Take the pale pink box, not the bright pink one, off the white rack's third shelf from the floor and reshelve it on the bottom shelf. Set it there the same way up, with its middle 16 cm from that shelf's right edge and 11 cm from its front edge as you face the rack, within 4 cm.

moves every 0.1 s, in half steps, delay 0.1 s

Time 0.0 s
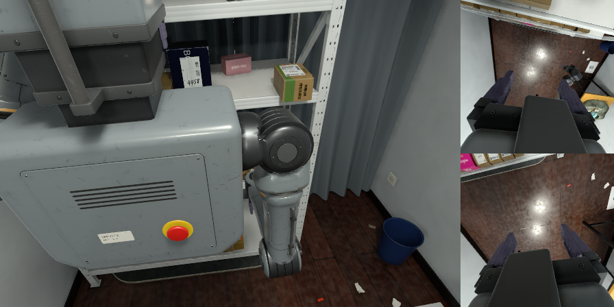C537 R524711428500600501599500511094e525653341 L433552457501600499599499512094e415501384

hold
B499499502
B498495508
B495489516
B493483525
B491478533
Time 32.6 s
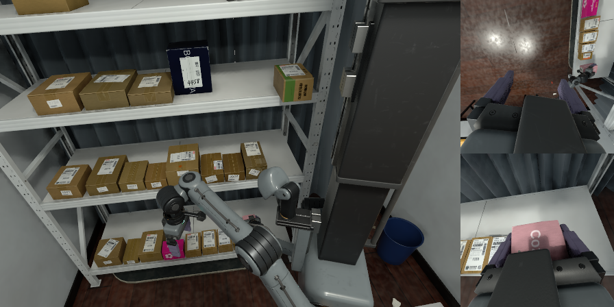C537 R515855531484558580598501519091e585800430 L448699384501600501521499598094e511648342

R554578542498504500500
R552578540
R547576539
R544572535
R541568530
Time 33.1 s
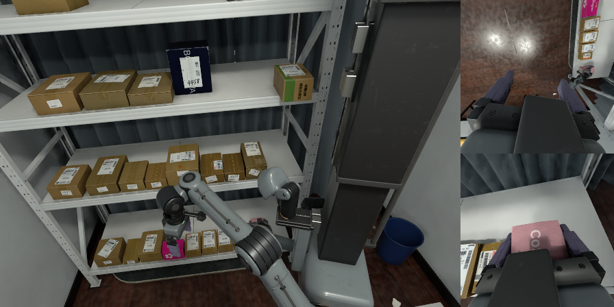C537 R529876542485558580599502517091e585800438 L448699384501600501521499598094e511648342

R534558525500498498500
R527548523500496498500
R522538518498496500500
R517530515498496500500
R515526511
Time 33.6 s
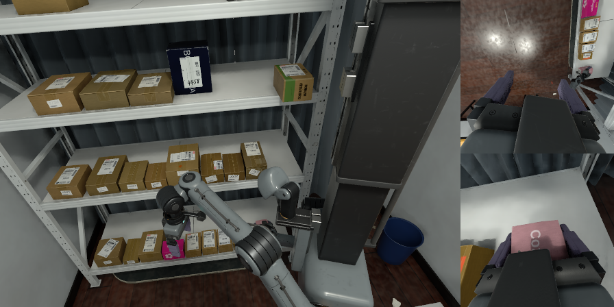C537 R536889548483558579598501520091e582799447 L448699384501600501521499598094e511648342

R514522509500498500500
R510518506
R507514503
R502508502
hold
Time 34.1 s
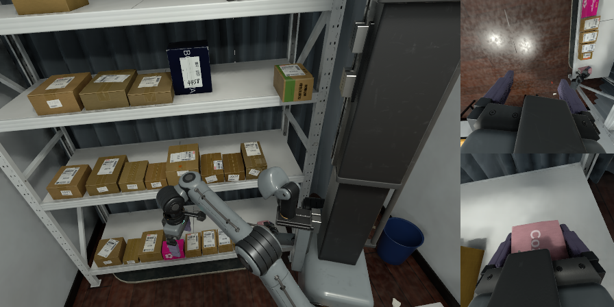C537 R539894549482558579598501521091e579798451 L448699384501600501521499598094e511648342

R500500500
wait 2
R500504500
R500508500
R500508500
R500508500
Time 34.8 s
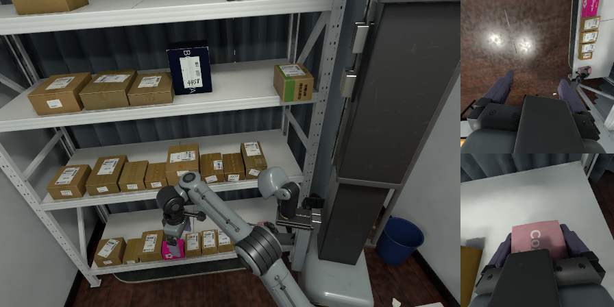C537 R539895549482558579598501521091e578798452 L448699384501600501521499598094e511648342

R500498500
hold
hold
hold
hold
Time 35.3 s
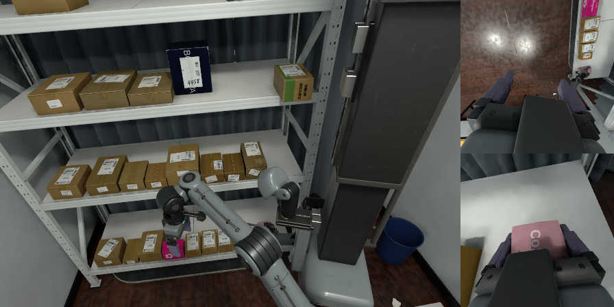C537 R539895549482558579598501521091e578798451 L448699383501600501521499598094e511648342

hold
R500500500500500500514
hold
R500498500
R501486496
R504472489
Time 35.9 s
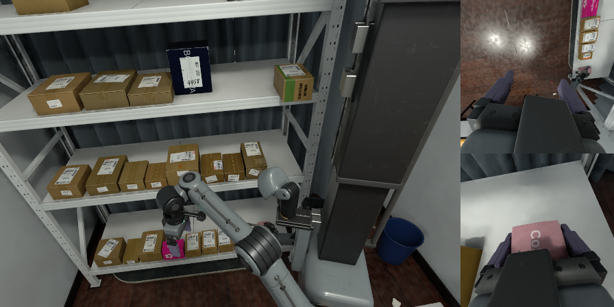C537 R539895549482558579598501521094e580798450 L448699384501600501521499598094e511648342

R505454476
R509436463
R513432444
R516436431
R517448427
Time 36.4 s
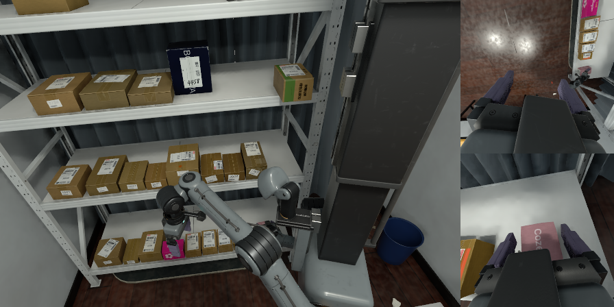C537 R541879539482558579598501521094e597798433 L448699384501600501521499598094e511648342

R514462432
R509476449
R505486468
R501494485
hold
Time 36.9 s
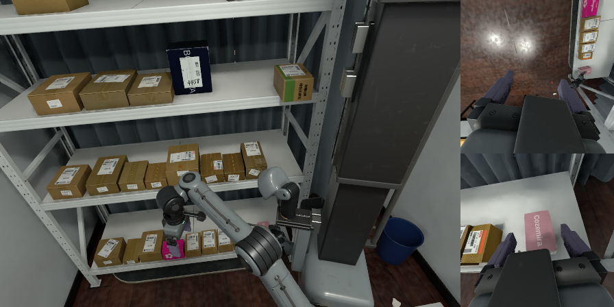C537 R544871525482558579598501521094e604796422 L448699384501600501521499598094e511648342

hold
hold
R502500500
hold
hold
hold
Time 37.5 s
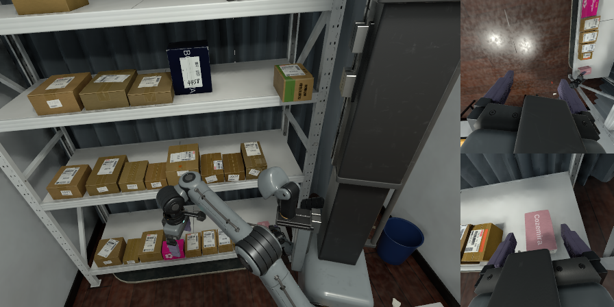C537 R544871525482558579598501521094e604796422 L448699384501600501521499598094e511648342

hold
hold
hold
hold
hold
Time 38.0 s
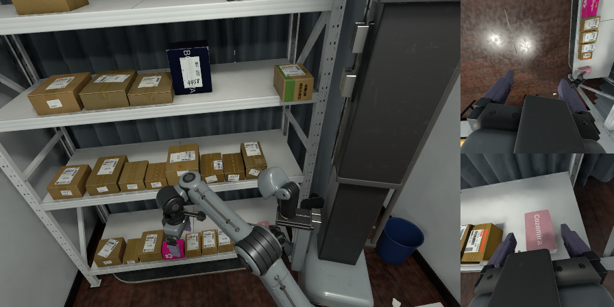C537 R544871525482558579598501521094e604796422 L448699384501600501521499598094e511648342

hold
hold
hold
hold
hold
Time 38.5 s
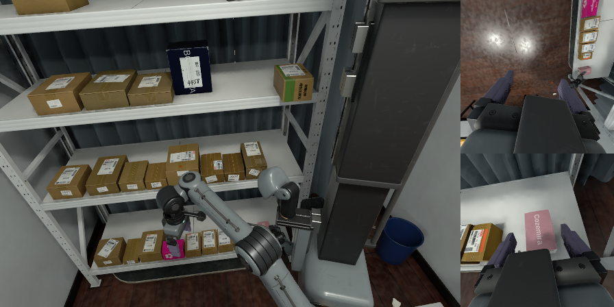C537 R544871525482558579598501521094e604796422 L448699384501600501521499598094e511648342

done
